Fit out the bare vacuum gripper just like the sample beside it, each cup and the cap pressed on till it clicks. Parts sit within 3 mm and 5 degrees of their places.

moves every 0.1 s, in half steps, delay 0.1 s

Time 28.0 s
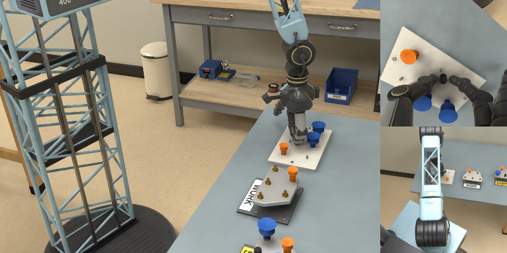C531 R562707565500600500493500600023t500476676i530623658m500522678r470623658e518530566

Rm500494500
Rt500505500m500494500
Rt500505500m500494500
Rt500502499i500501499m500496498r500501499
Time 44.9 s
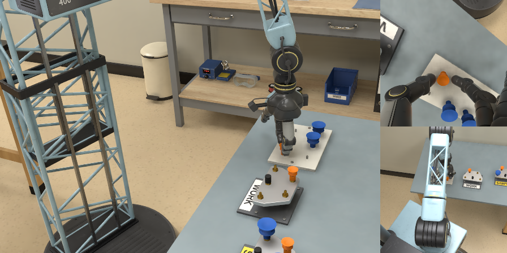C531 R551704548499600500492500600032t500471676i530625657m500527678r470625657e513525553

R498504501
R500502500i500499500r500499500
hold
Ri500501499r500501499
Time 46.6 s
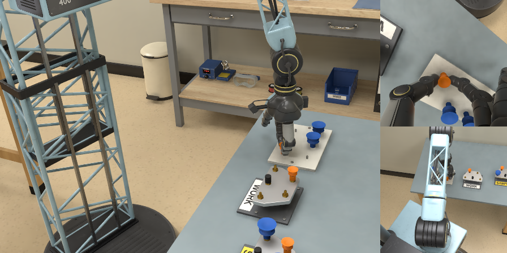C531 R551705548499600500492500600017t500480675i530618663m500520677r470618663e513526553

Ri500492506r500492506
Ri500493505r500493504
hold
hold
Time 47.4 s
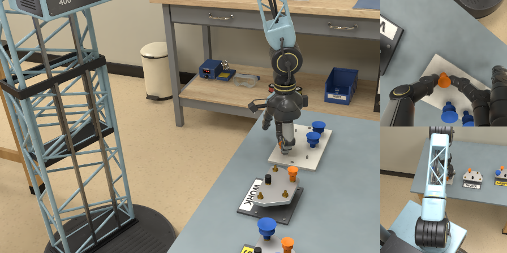C531 R550703548500600500492500600017t500480675i530608671m500520677r470600674e513524553

R500472500
R500466500
R499456498
R496448497
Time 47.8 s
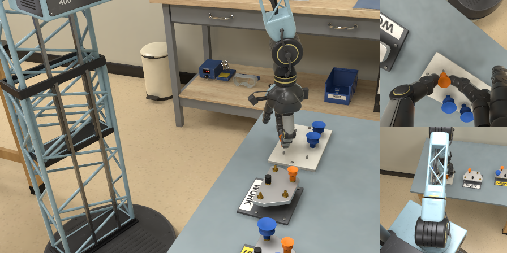C531 R550697548500600500492500600017t500480675i530608671m500520677r470599675e512519553

R499442494
R495442487
R486452466
R480464447503502501500
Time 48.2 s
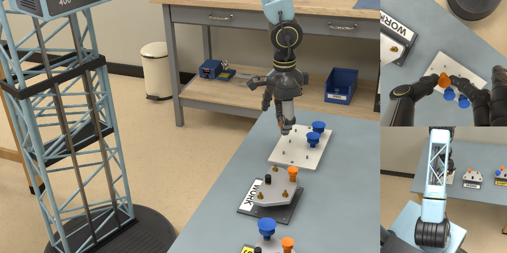C531 R550685546500600500492500600017t500480675i530608671m500520677r470599675e507509552

R475476434
R472484428503500501500
R471490427504500503500
R472490424
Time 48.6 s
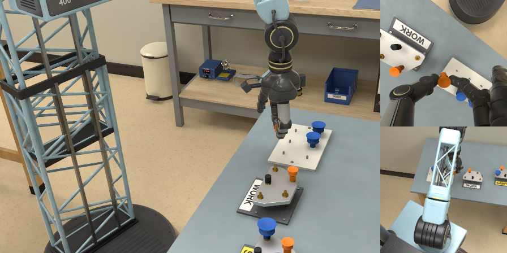C531 R544680532499600502493498600017t500480675i530608671m500520677r470599675e500504541

R470494423503500501500
R466496425504500500500
R468498424
R470498423
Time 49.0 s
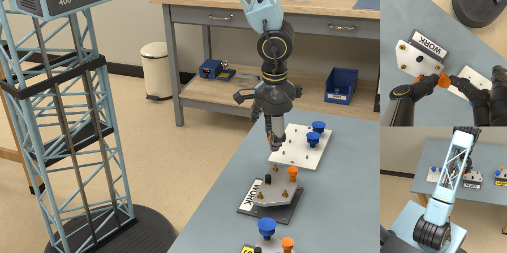C531 R537679515499600504493496600017t500480675i530608671m500520677r470599675e491504526

R472500428502500499500
R473500433e464508456
R472502436503500501500e467510461
R475502438
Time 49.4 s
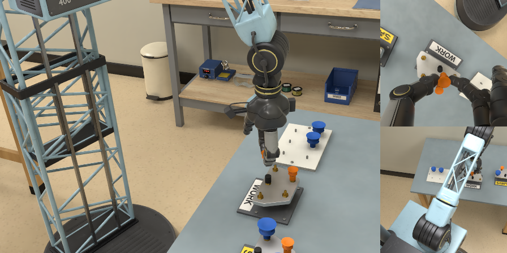C531 R531679500499600505492494600017t500480675i530608671m500520677r470599675e482506515

R477506444
R481508449
R486518466
R493526483
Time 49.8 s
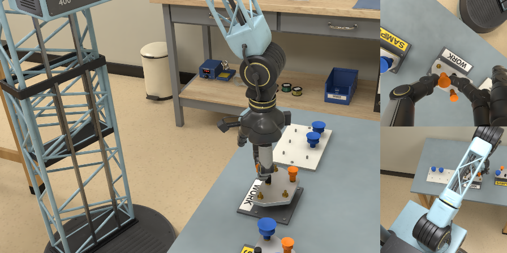C531 R526680488499600506493494600017t500480675i530608671m500520677r470599675e475509507

R496528493
R499524498
R500518500
R502512499
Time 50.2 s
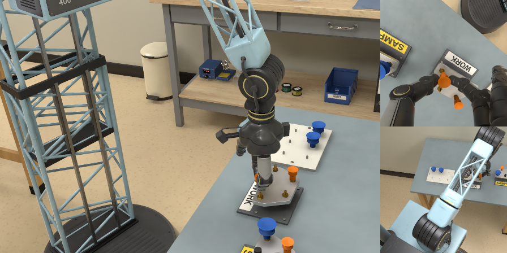C531 R526686487498600506493493600017t500480675i530608671m500520677r470599675e476515505

hold
hold
hold
R499500498
R499502498
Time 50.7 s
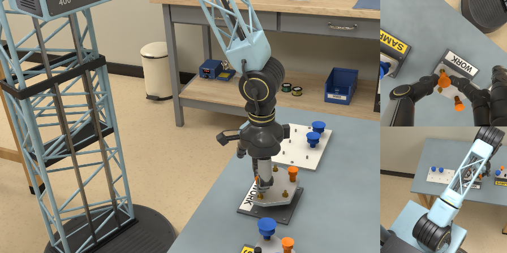C531 R526687487499600506493494600017t500480675i530608671m500520677r470599675e476516505

R499504498
R500506500
R500506500
R500504500
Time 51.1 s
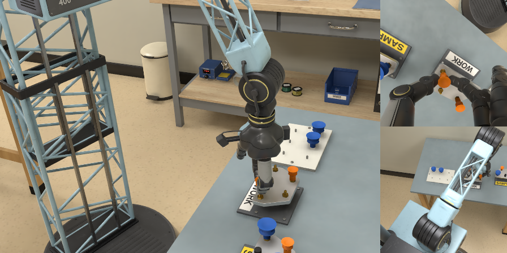C531 R526688486499600506493494600017t500480675i530608671m500520677r470599675e476517504

R499502498
hold
hold
hold
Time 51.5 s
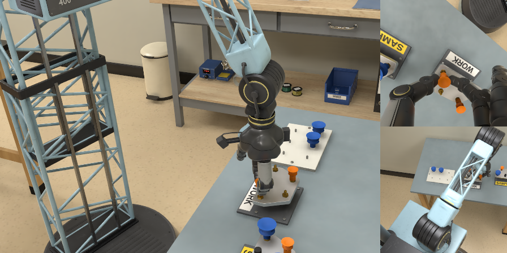C531 R526688486499600506493494600017t500480675i530608671m500520677r470599675e476517504

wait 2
R501500502
R501502502
R500504500
R499506498
R499506498
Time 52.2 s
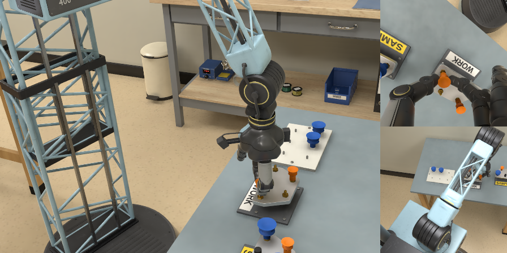C531 R526689486498600506493494600017t500480675i530608671m500520677r470599675e477517504

R500504500
R500504500
R500504500
R499504498
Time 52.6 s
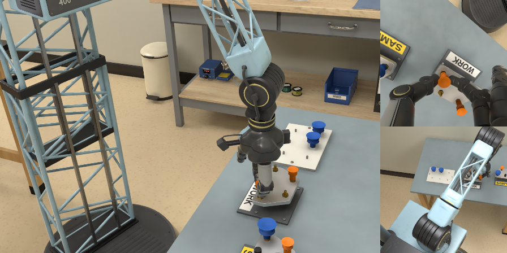C531 R526690486498600506493494600017t500480675i530608671m500520677r470599675e477519504

R499504498
R500506500
R500506500
R500504500
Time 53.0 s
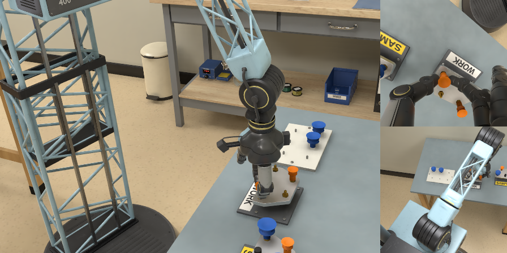C531 R526691486499600506493494600017t500480675i530608671m500520677r470599675e477519504

R500504500
R500504500
R500504500
R500506500
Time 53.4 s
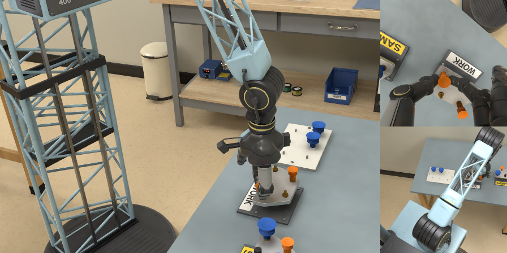C531 R526692486499600506493494600017t500480675i530608671m500520677r470599675e477520504

R500508500
R500508500
R500508500
R500500500
hold
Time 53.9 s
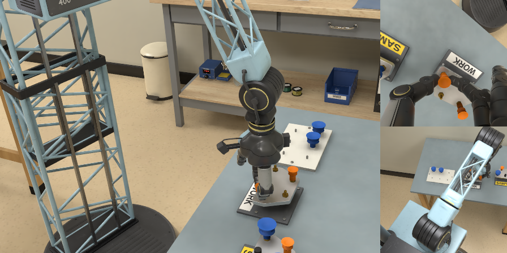C531 R526692486499600506493494600016t500480675i530608671m500520677r470599675e477520504

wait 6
R500500500
R500498500
R500496500
hold
R502496499
hold
hold
R500500500
hold
hold
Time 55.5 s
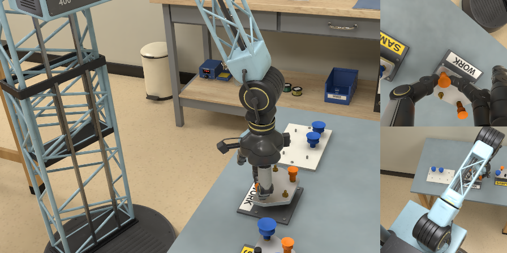C531 R526692486499600506493494600018t500479675i530608671m500520678r470599675e477520504

hold
Rt500509497m500485495
Rt500502499m500497499
Rt500499500m500501500
hold
Rt500499500
Rt500499500m500501500
Rt500496500m500503500
Rt500491500i500508494m500507500r500512493
Rt500492500r500515491
Rt500495500i500509494m500504500r500514491
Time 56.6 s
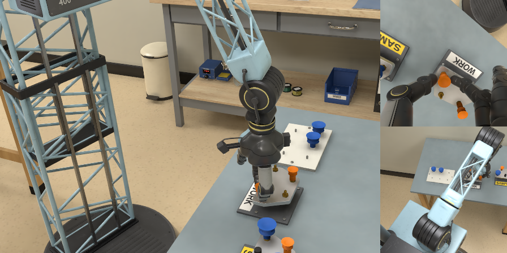C531 R526692486499600506493494600032t500472676i530612667m500527678r470608670e477520504

Ri500510492m500501500r500511492
Ri500509492r500509493
Ri500505496r500509492
Ri500505496r500507494
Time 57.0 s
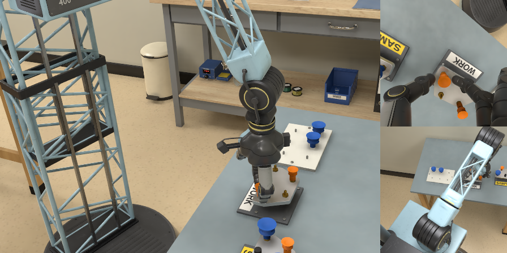C531 R526692486499600506493494600035t500470676i530620661m500528678r470620661e477520504

Ri500505496r500504496
Ri500503497r500505496
Rr500504496
R500498500t500496500m500503500
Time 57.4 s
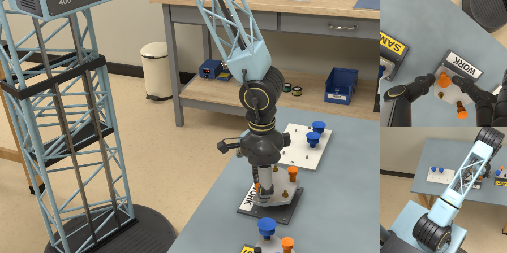C531 R526692486499600506493494600035t500470676i530624658m500528678r470623659e477520504

R500492500t500493500m500506500r500501499
R500486500t500492500m500508500
R498482501
R498476501
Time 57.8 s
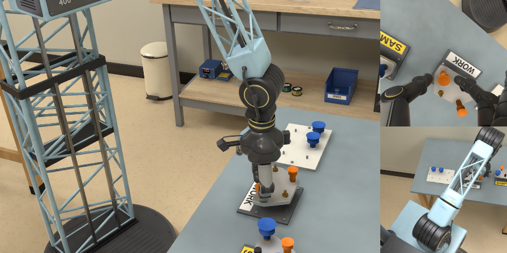C531 R526690486499600506493494600047t500464676i530624657m500534678r470625657e477519504

R500468500t500498500
R506466506
R513474520
R524482535
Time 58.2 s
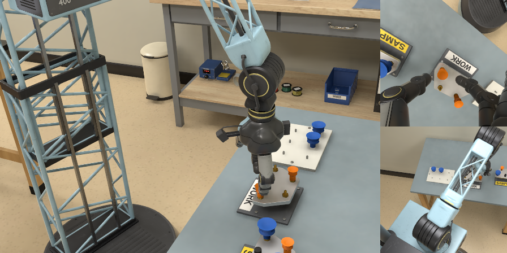C531 R527684487499600506493494600052t500462676i530624657m500536678r470624657e475514505

R530490547500498500500
R535494552500496500500
R540496556498494501500
R541498559497492499500
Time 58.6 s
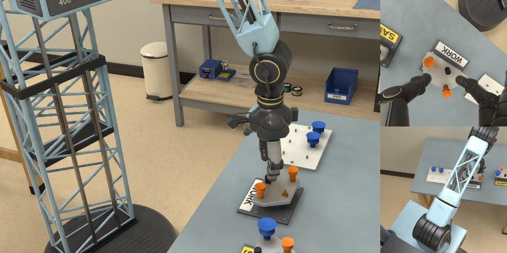C531 R533682497499600506491494599052t500461676i530624657m500536678r470624657e480511511

R544500565499492498500
R545502566499492498500
R545504566497492499500
R546504568498492501500
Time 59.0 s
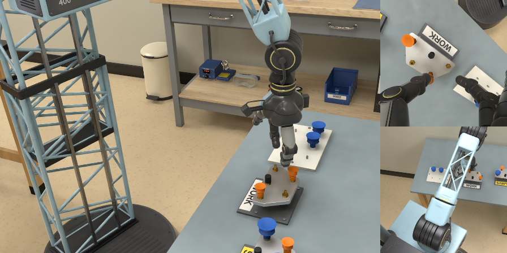C531 R544682513499600504484496599052t500461676i530624657m500536678r470624657e491511523

R548502572498492501500e542502557
R548502572497492499500e541502559
R550504571499492498500e540508556
R549504569499492498500e536510553
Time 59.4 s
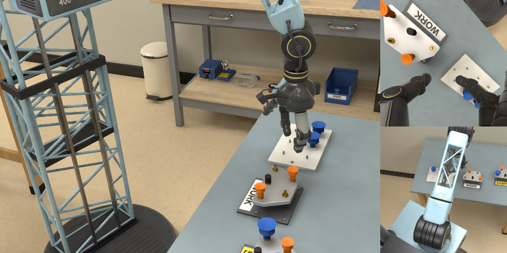C531 R554683527499600503479497598052t500461676i530624657m500536678r470624657e498511532

R545506566497492499500
R543506566497492499500
R541506567499492498500
R541506562499492498500
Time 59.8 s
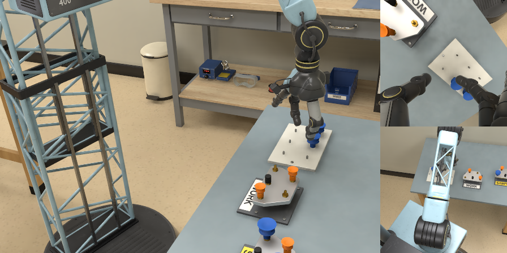C531 R564684541499600501473499596052t500461676i530624657m500536678r470624657e505514543

R537506555497492499500
R534508550497494499500
R530516543500496500500
R521524530
